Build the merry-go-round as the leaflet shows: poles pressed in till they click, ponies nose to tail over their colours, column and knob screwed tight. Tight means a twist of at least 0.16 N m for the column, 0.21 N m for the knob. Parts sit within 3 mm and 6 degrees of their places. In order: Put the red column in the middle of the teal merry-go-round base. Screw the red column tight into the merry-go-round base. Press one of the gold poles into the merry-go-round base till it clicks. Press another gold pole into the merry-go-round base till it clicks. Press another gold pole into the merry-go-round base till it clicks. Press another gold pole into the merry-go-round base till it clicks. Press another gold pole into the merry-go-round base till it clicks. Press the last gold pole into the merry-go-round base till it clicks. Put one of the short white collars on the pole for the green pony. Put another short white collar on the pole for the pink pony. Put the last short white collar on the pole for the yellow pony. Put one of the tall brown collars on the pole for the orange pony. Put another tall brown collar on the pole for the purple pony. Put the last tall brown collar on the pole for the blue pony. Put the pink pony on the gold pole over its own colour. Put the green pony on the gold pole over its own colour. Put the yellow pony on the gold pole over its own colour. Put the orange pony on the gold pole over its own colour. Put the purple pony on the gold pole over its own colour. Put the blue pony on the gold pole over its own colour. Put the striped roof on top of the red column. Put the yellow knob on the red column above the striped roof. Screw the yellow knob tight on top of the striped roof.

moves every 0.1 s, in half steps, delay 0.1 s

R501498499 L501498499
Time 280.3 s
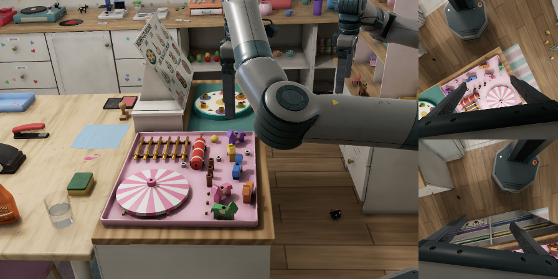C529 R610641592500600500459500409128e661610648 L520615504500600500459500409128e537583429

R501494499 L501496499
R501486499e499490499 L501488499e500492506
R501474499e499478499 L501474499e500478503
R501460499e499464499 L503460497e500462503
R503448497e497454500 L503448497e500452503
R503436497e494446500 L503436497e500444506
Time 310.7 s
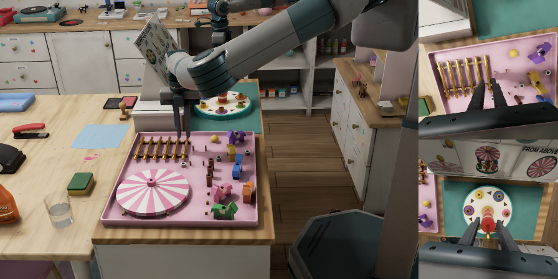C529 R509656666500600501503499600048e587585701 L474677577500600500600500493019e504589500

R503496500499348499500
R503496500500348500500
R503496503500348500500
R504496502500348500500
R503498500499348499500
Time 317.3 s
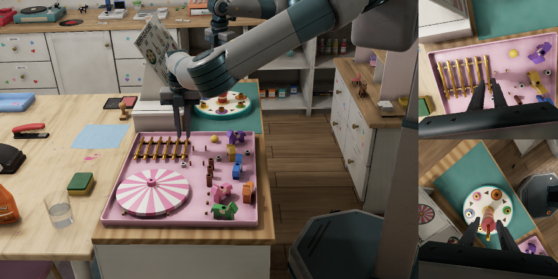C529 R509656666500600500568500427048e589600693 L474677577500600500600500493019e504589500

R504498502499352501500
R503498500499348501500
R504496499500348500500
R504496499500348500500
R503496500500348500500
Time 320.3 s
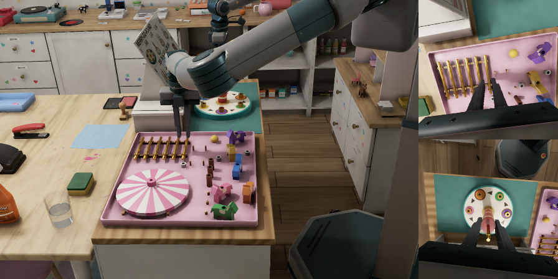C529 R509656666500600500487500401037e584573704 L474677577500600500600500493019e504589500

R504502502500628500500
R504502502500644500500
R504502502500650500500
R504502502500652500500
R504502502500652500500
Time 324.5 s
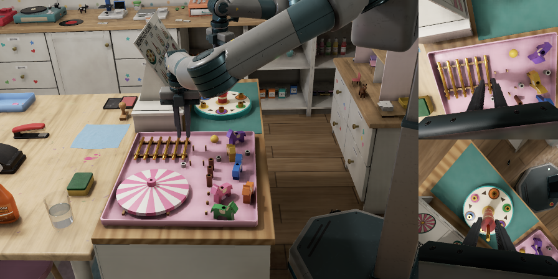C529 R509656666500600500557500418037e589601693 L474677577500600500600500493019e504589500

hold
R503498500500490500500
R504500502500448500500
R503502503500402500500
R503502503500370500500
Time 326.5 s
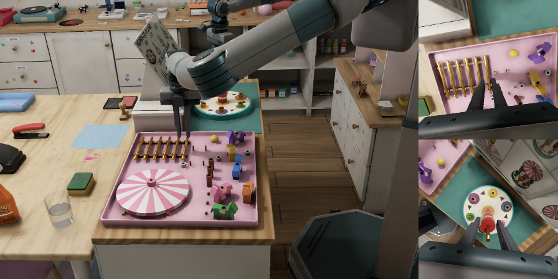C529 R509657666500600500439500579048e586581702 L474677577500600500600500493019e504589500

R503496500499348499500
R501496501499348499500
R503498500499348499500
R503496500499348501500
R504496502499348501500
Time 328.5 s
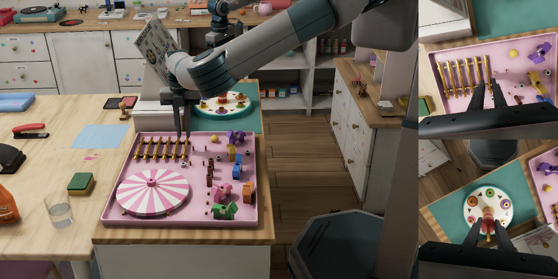C529 R509656666500600500440500420036e585575703 L474677577500600500600500493019e504589500

R504502502500652500500
R503502500500652500500
R503502500500652500500
R504502502500652500500
R504502502500652500500
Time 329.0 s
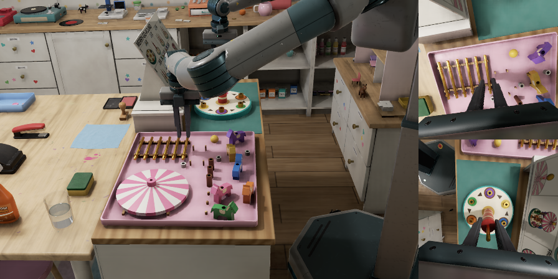C529 R509656666500600500403500524036e585578703 L474677577500600500600500493019e504589500

R504500502500652500500
R504502502500652500500
R504502502500652500500e500532486
R504502502500652500500
R504502502500654500500
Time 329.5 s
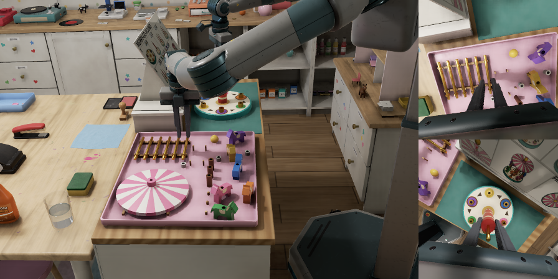C529 R509656666500600500464500593036e586583702 L474677577500600500600500493019e504589500

R504502502500654500500
R504500502500652500500
R504500502500652500500
R504500502500652500500
R504500502500652500500
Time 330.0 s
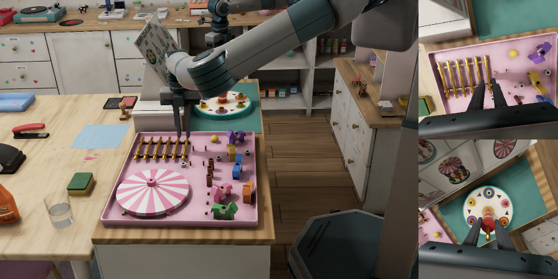C529 R509656666500600500572500569036e587589700 L474677577500600500600500493019e504589500

R504502502500652500500
R503502500500652500500
R501502501500652500500
R501502501500652500500e502542470
R501502501500642500500
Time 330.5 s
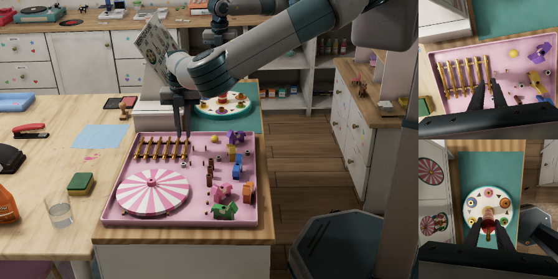C529 R509656666500600500598500481036e588595697 L474677577500600500600500493019e504589500

R501502501500602500500
hold
hold
hold
hold
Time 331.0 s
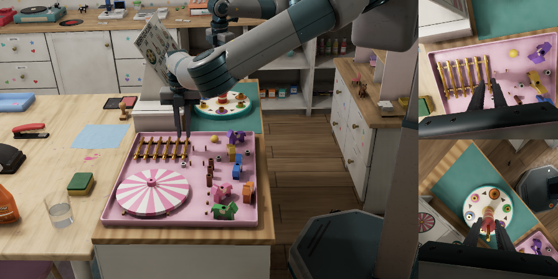C529 R509657666501600500558500419036e589600693 L474677577500600500600500493019e504589500

R503498500
hold
hold
hold
hold
R501498501500500500514
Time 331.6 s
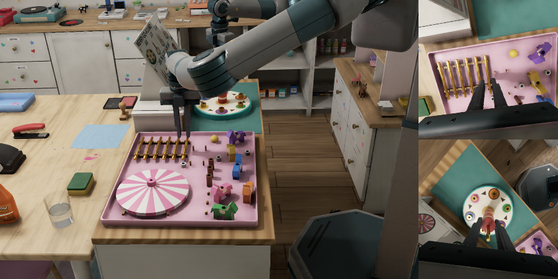C529 R509657666501600500557500418036e589601693 L474677577500600500600500493019e504589500

R501498501500500500512
hold
hold
R504498499499480501500
R504500499499438501500
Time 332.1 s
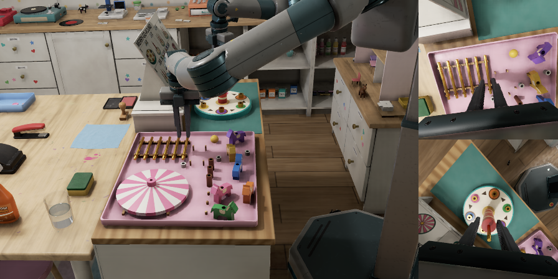C529 R509657666501600500558500418048e589600693 L474677577500600500600500493019e504589500

R506500500499398501500
R504500502500374500500
R503498503500364500500
R504498502500360500500
R503496500499360501500
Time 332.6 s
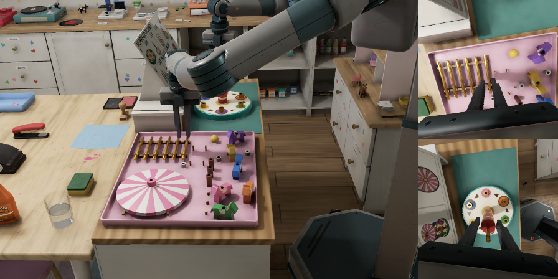C529 R509657666501600500598499478048e588596696 L474677577500600500600500493019e504589500

R504498499499360501500
R501498499499360501500
R503498500500358500500
R501496501500358500500
R504498502500358500500
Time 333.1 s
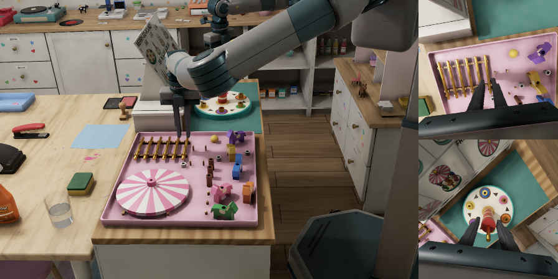C529 R509657666500600500572499570048e587589699 L474677577500600500600500493019e504589500

R504498502500358500500
R504498502499360501500
R503496500499360501500
R503496500500360500500
R503498500500378500500
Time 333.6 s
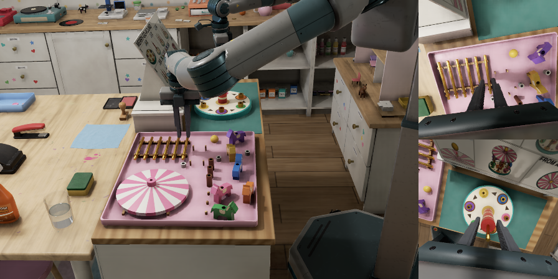C529 R509657666500600500481500598048e587584702 L474677577500600500600500493019e504589500

R503498500500420500500
R503498500499460499460
R503498500500486500460
R503498500500496500460
R503498500500498500490
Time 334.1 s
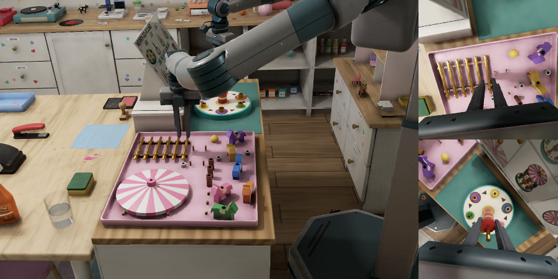C529 R509657666500600500440500580036e586581702 L474677577500600500600500493019e504589500

R503498500500520500490
R503498500500566500490
R503498500500608500500
R503498500500636500500e502530487
R503498500500646500500
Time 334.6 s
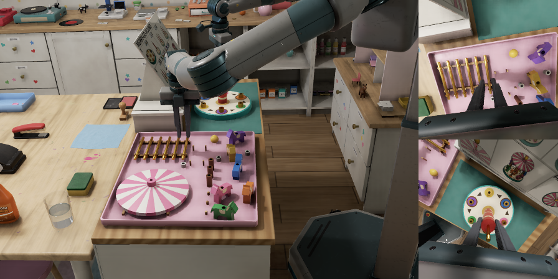C529 R509657666500600500474500596036e586582702 L474677577500600500600500493019e504589500

R503498500500650500500
R503498500500650500500
R503498500500652500500
R503498500500652500500
R503498500500652500500
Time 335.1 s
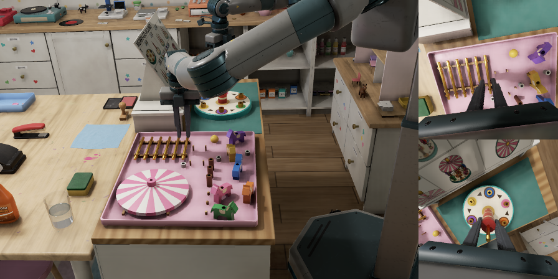C529 R509657666500600500570500571036e587588700 L474677577500600500600500493019e504589500

R504500502500652500500
R504500502500652500500
R504500502500630500500
R504500502500586500500
hold
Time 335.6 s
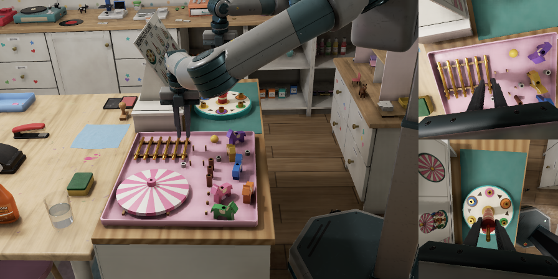C529 R509657666500600500599500486036e588595697 L474677577500600500600500493019e504589500

hold
hold
hold
R504498502500520500500
R504498502500534500500
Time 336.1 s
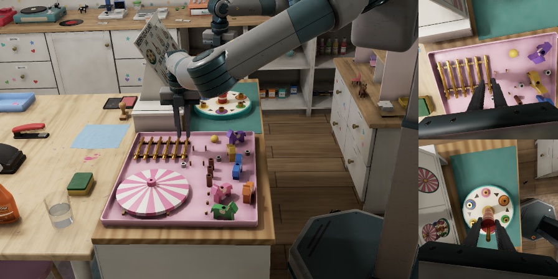C529 R509657666500600500594500467036e589596697 L474677577500600500600500493019e504589500

R504498502500532500500
R504498502500520500500
hold
hold
hold
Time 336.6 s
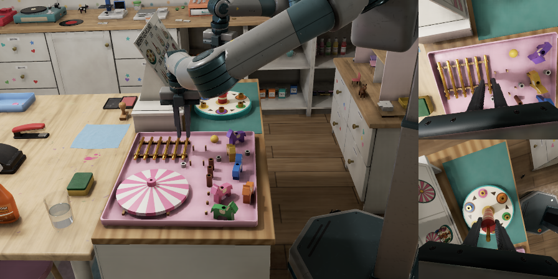C529 R509657666500600500588500453036e589597696 L474677577500600500600500493019e504589500

hold
R504498502500502500524 L504520502500498500503
L504542504
L507558504500500500495
R501494499500500500500 L504560504499500501500
R501478499 L504560502
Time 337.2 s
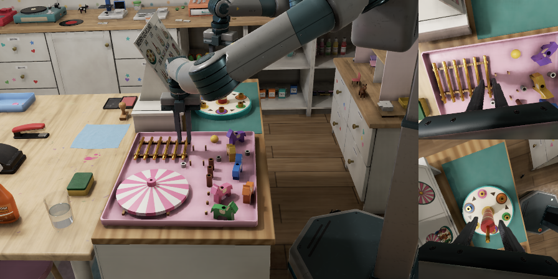C529 R509657666500600500588500452060e589597696 L474683578500600500600500494017e505592501

R501454499 L503556497
R503428500 L501538499
R503412500 L504520499500500500482
R503404500
R503404500
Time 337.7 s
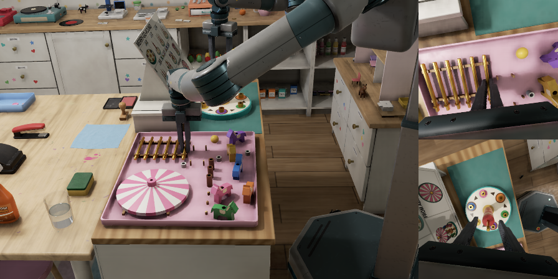C529 R509648666500600500588500452060e587593698 L474692578500600500600500494009e506596504

R503416500e481440512
R501432499e484436515
R501456501e488452511
Re491470505
R504490502
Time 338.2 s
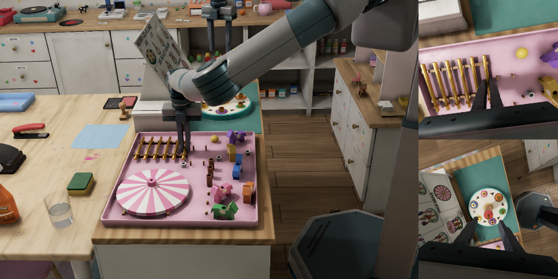C529 R509632666500600500588500452060e585582700 L474692578500600500600500494009e506596504

hold
hold
R503498500
R504498493500492500466 L504490499
R508496482500478500500 L504466499
R509494469500466500500e490480498 L508438503507500499500e492470480
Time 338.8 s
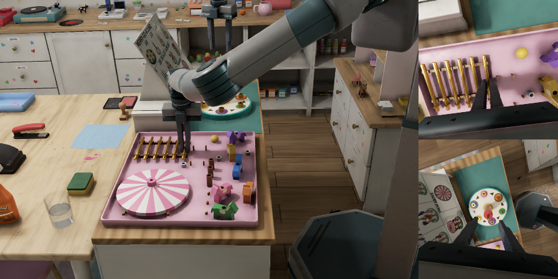C529 R509631666500600500588500453060e585580701 L474692578500600500600500494009e506596503

R511492462500458500500e492472500 L512410513516502499500
R511492459500454500500 L522404520526504498500
R511494459500452500500 L530408529535508497500
R511498459500452500500 L536420535543508496500
R511498459500452500500 L541432538547510494500
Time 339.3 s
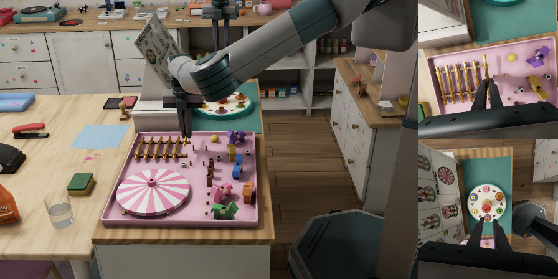C529 R510630658501600500598500479026e583576701 L477677580500599511600500492009e506589495

R511496459500452500500 L545442542550510494500
R510494458499452501500 L549450547548508493500
R508494456499452501500 L549458550550508492500
R511494456500452500500 L549464552550508492500
R510494455500452500500 L548470551550508492500
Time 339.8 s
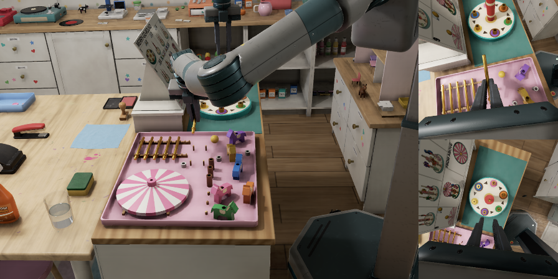C529 R511630651500600500600500509026e581575698 L485666588505592540599500486009e511587482

R509494454500452500500 L549474552550508492500
R509496454500452500500 L549478555548508493500
R510496455499452499500 L552480558547506492500
R513496455499452499500 L553482560548506490500
R514496457500452500500 L552484558548506490500
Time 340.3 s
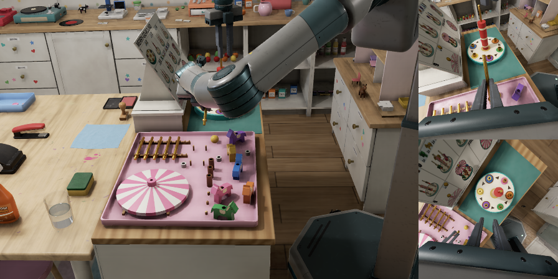C529 R513629641500600501589499545026e577574695 L496661600515570570598500480009e517591477

R514494457499452501500 L551486554548508490500e536570510
R514494457499452501500 L548484554547508489500
R511494456500452500500 L548482551547506489500
R513494458500452500500 L551480551549506487500
R513494458500452500500 L552480550549506487500
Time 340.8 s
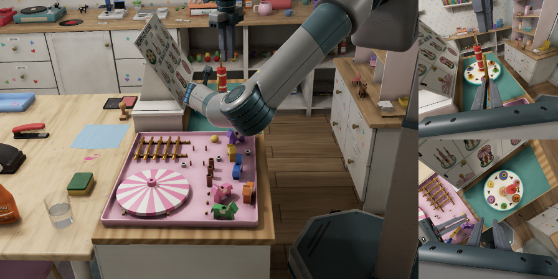C529 R515629632500600500571500570026e575573691 L504658610523546586597500475009e525605478

R513496458500452500500 L552482547549506487500
R511496456500452500500 L551482545546506487500
R510496458500454500500 L547480544543506487500
R507496466500464500500 L537482534534506490500
R505496479 L525488521521504494500
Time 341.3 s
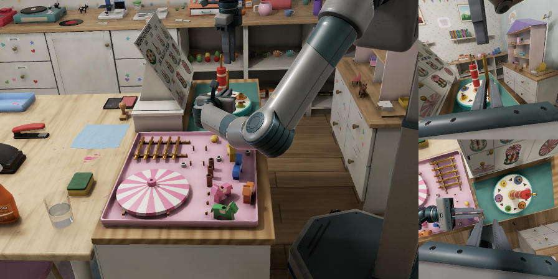C529 R517628623500600501541499591026e572571687 L515655621530510595595500470009e538625487

hold
R504498499497496500500 L506496503504500499500
hold
hold
R503498500500500500500
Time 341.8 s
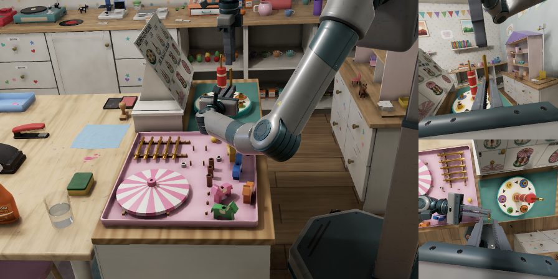C529 R517628620500600500532500595026e571571685 L518653623532500595595500468009e542631491

hold
hold
hold
hold
R504514504
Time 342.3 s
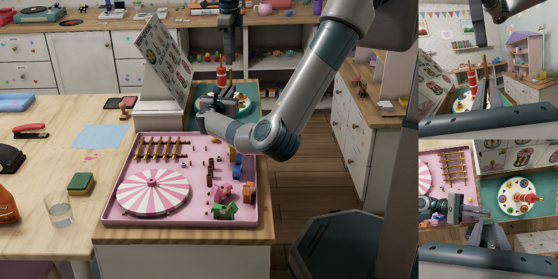C529 R517628620500600500532500595026e571571685 L518653623532500595595500468009e542631491

R505530506
R505544506
R506548503
R504546502
R506540500
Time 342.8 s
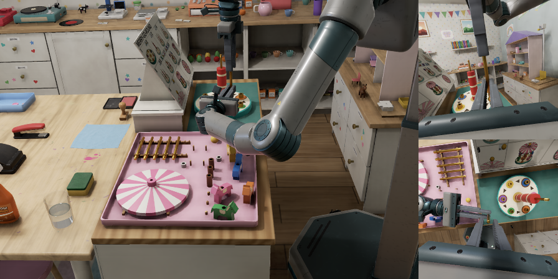C529 R517635621501600500532500595026e572574685 L518653623532500595595500468009e542631491

R506528500
hold
hold
hold
R503498500501500501474
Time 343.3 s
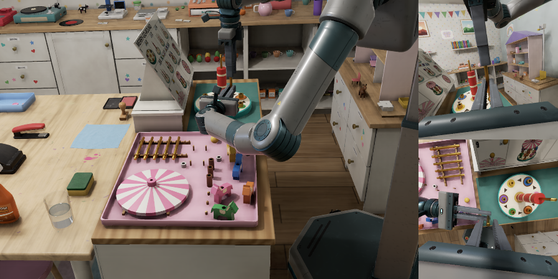C529 R517640621500600500532500595026e573577685 L518653623532500595595500468009e542631491

hold
hold
R503498500500500500500
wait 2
L504498502499500501533
hold
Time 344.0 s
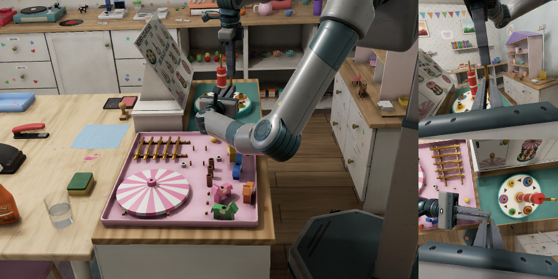C529 R517640621500600500532500595009e573577685 L518653623532500595595500468009e542631491

hold
hold
L496500487496500501500
L487502463490500504500
R505498514 L474506440481498506478
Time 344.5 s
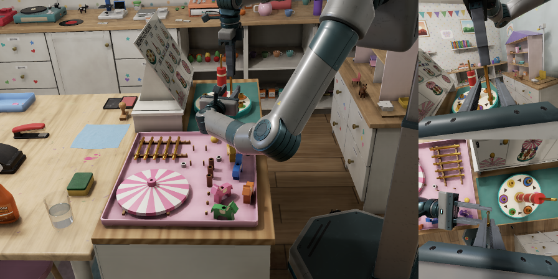C529 R517640621500600500532500595009e573577685 L518653623532500595595500468042e542630490

R510500537 L461510424469496510500
R516504570 L454512425460496513500e446404430
R524510601 L451512436456494514500
R529516624 L453512450453494514500
R527520634 L455512458453492514500
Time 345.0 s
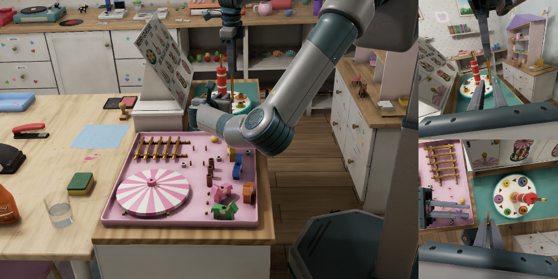C529 R519641629500600501532499595009e577578692 L510656610529522593596500471020e534616478

R527520637 L455510460450492514500
R527516637 L455510460450490514500
R518514639 L453508459451490513500
R501514639 L452510457451490513500
R477514637 L452510457451492513500
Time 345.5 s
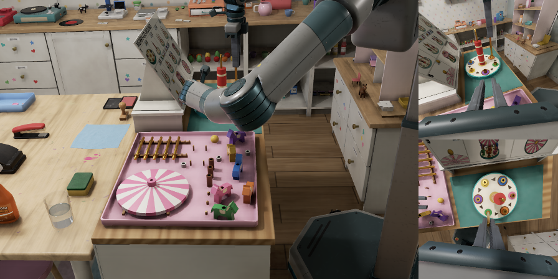C529 R524645657500600500531500595009e591578709 L500659601520555581597500476020e522596473

R459514632 L450512456450492511500
R451512617 L449514455450490511500
R455512595 L445518456450490508500
R467508567 L443520460450490508500
L442522461450490508500
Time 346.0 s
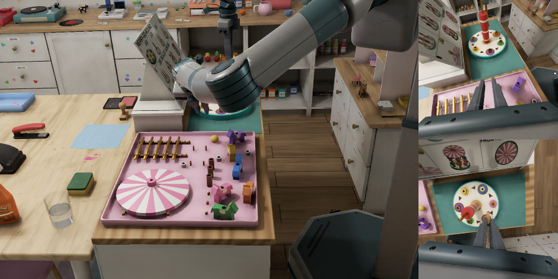C529 R516648682501600500532500595009e596576713 L490662593511580559598500482020e515587476

R494500517 L442524461449490510500
R500498506 L440528460449490510500
L440534460449490507500
L438542460449490507500
L437546463452492504500
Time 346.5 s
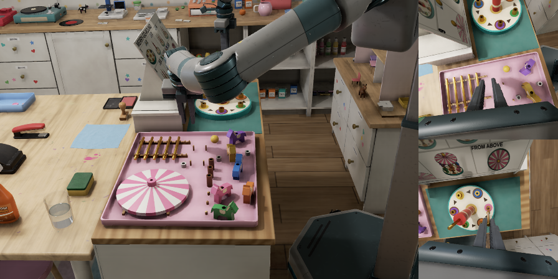C529 R514648687500600500532499595009e595576713 L478668585503596529599500489020e508587488

L442548464455492504500
L454538472465494503500
L475524482e486504549
hold
hold
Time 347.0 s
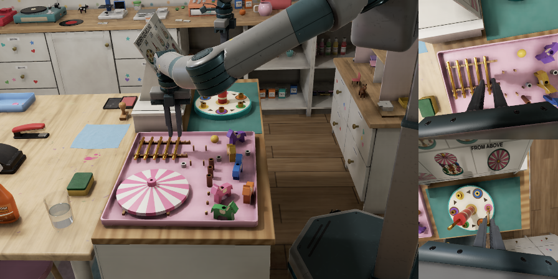C529 R514649687500600500532500595009e595576713 L466677578501600502600499494020e503589502

hold
hold
hold
hold
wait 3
R491508503 L504518502499500501503
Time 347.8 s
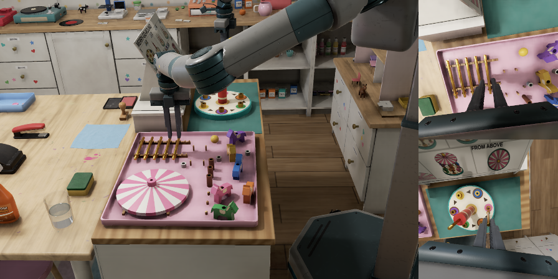C529 R514649687500600500532500595009e595576713 L466677578500600500600500494020e503588503

R483520505 L504540502
R481526504 L504556502500502500495
R487526504 L501562501
R494524503 L503560500
R499520501 L501552501
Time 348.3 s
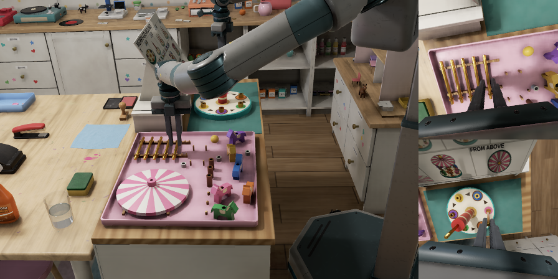C529 R511652687501600500532500595009e593577711 L466685578500600500600500493018e504592505

R503514500 L503534500
hold
hold
hold
hold
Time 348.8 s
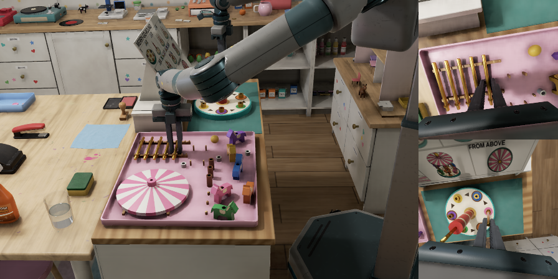C529 R511655687500600500532499595009e593579710 L466692578500600500600500493018e505596507

R500504500 L503498500499500501482
R499510501
R500516500
R501518501
hold
hold
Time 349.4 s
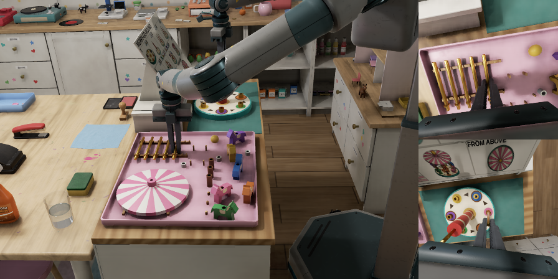C529 R510658687501600501532499595009e592580709 L466692578500600500600500493009e505596507

hold
R503498500500500500500
hold
hold
L503498500500500500500
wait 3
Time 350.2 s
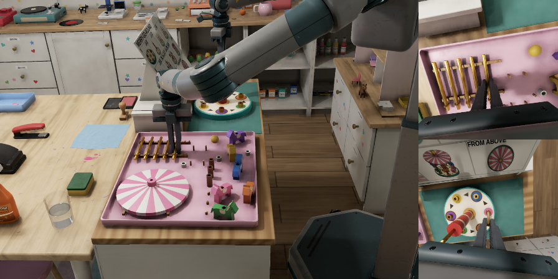C529 R510658687501600501532499595009e592580709 L466692578500600500600500493009e505596507

hold
R503498500500500500517 L504472502
L510446505503500500500
L521418511510502499500
R504494502 L533406515520504498500
R503476503500500503500 L549408520530506497500
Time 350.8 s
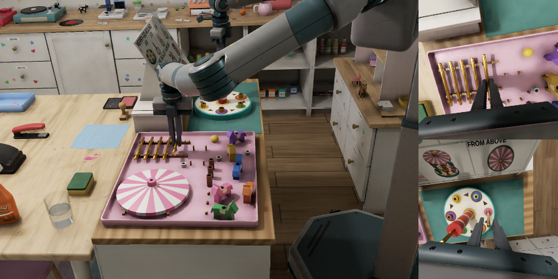C529 R510658687501600501532499595026e592580709 L468684579500600503600501493009e505593504

R506454500 L561416525540508496500
R518430481 L567428533544508494500e524476420
R535418453 L567438539548508493500
R553424420 L565448546548508493500
R564438396 L564456550550508492500
